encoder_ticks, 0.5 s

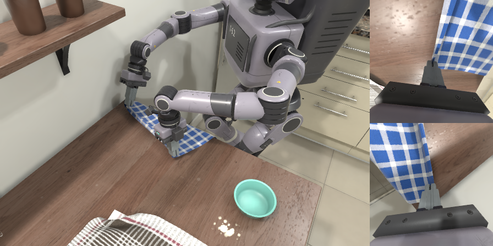R joints 87 -10 -86 40 -97 60 -71, 613 104 807, 34 38 -86, 77 41 49, 2. L joints 103 53 -108 85 -87 90 -32, 486 382 798, -6 15 -99, -89 -46 -2, 2. Torso joints 221. Camera 588 935 1486, -17 -69 -70, -97 22 2
3035,1937,1068,2503,948,2728,1241,2,3217,2652,814,3015,1054,3068,1681,2,221

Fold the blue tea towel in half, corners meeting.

3000,1952,1032,2533,841,2542,1341,3,3178,2562,823,2809,1024,3025,1511,3,221
